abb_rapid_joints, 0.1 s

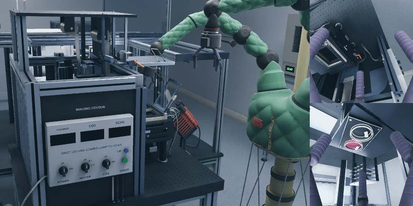R joints 25 38 0 83 -46 38 26, 614 -526 315, 23 -29 -93, 40 90 -19, 95. L joints -25 31 3 81 -19 75 32, 543 17 517, 0 0 -100, 0 100 0, 102. Torso joints 355. Camera 1390 1249 780, -42 -86 -27, -90 43 3
T_ROB_R: MoveAbsJ [24.8,37.7,0.2,82.7,-46.1,37.9,26.5], vmax, fine, tool0;
T_ROB_R: g_MoveTo 94.6;
T_ROB_L: MoveAbsJ [-25.4,31.0,2.9,80.7,-18.8,75.1,31.7], vmax, fine, tool0;
T_ROB_L: g_MoveTo 102.0;
Set_torso [355.1];

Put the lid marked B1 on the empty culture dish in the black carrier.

Stop;
